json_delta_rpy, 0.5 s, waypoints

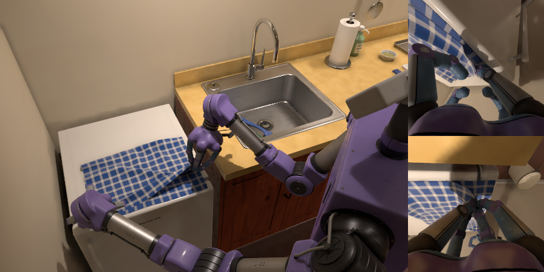R 573 -133 926, 14 33 -93, -15 94 31, 0, tips 0 -11 184, 11 4 181, -3 7 182, -12 -6 182. L 811 192 869, 40 -34 -86, -65 56 -52, 15, tips 0 0 179, 34 0 132, 0 -35 132, -34 0 132. Camera 152 626 1935, 33 -64 -70, -89 -46 0

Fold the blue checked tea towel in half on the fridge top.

{"right": {"position": {"x": -0.2, "y": 0.6, "z": -1.0}, "rotation": {"roll": -0.3, "pitch": 0.4, "yaw": 0.4}, "thumb": {"thumb_x": 0.0, "thumb_y": 31.7, "thumb_z": -18.4}, "index": {"index_x": -34.0, "index_y": -3.7, "index_z": -24.5}, "middle": {"middle_x": 2.6, "middle_y": -36.9, "middle_z": -24.5}, "ring": {"ring_x": 36.2, "ring_y": 5.7, "ring_z": -25.2}}, "left": {"position": {"x": -7.2, "y": 5.3, "z": 0.0}, "rotation": {"roll": -0.1, "pitch": 0.1, "yaw": -0.1}, "thumb": {"thumb_x": 0.0, "thumb_y": 0.7, "thumb_z": 0.3}, "index": {"index_x": 0.0, "index_y": 0.2, "index_z": 0.9}, "middle": {"middle_x": 0.1, "middle_y": -0.1, "middle_z": -0.1}, "ring": {"ring_x": -0.1, "ring_y": -0.1, "ring_z": -0.1}}}
